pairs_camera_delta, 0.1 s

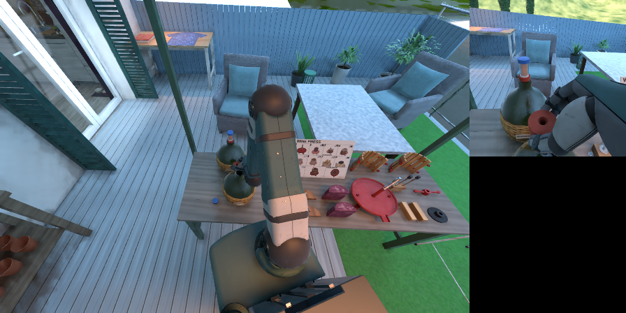R 13 46 908, -52 24 82, 45 -73 51, 35, tips 14 19 124, 21 70 125, 4 69 126. Base. Head -17 52. Camera 1804, 0 -62 -78

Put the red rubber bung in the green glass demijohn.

position x=+14 y=+6 z=+10 rotation rx=+0.1 ry=+1.0 rz=+1.2 grip=-15 thumb thumb_x=+0 thumb_y=+7 thumb_z=-1 index index_x=+0 index_y=-6 index_z=-1 middle middle_x=+0 middle_y=-2 middle_z=+0 | base forward=+0 left=+0 turn_left=+0.0 | head pan=+0.1 tilt=+0.0
